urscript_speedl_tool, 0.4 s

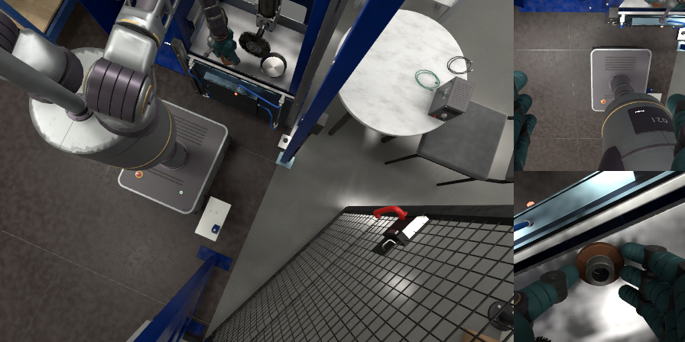R -153 1497 845, 6 99 9, -68 -3 74, 62, tips 0 -46 232, 37 44 235, 0 44 235, -37 44 235. L -563 833 731, 0 100 0, 92 0 -39, 202, tips 0 120 232, 37 -117 235, 0 -117 235, -37 -117 235. Camera 1538, 1 99 13, 100 -1 0

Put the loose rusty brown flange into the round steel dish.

speedl(in_tool([0.000, 0.000, 0.000, 0.00, 0.00, 0.00]), a=5) # right
rq_move(195) # right
set_thumb([0.000, 0.020, 0.000]) # right
set_index([0.000, -0.021, 0.001]) # right
set_middle([0.000, -0.023, 0.001]) # right
set_ring([0.000, -0.023, 0.001]) # right
speedl(in_tool([0.000, 0.000, 0.000, 0.00, 0.00, 0.00]), a=5) # left
rq_move(0) # left
set_thumb([0.000, 0.000, 0.000]) # left
set_index([0.000, 0.000, 0.000]) # left
set_middle([0.000, 0.000, 0.000]) # left
set_ring([0.000, 0.000, 0.000]) # left
